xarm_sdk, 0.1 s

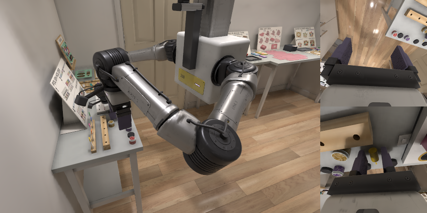R 449 -233 27, -15 2 -99, -13 -99 0, 34. L 494 164 285, 0 0 -100, 0 -100 0, 94. Base. Camera 590 616 601, -40 -74 -53, -88 47 0
right.set_servo_cartesian([449.2, -232.8, 27.2, -180.0, 8.6, -7.5])
right.set_gripper_position(309)
left.set_servo_cartesian([494.4, 164.4, 285.4, -180.0, 0.0, 0.0])
left.set_gripper_position(850)
base.move(0.0, 0.0, 0.0)

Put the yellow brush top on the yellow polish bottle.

right.set_servo_cartesian([449.4, -233.8, 16.2, -180.0, 8.5, -7.2])
left.set_servo_cartesian([494.5, 164.5, 285.5, -180.0, 0.0, 0.0])
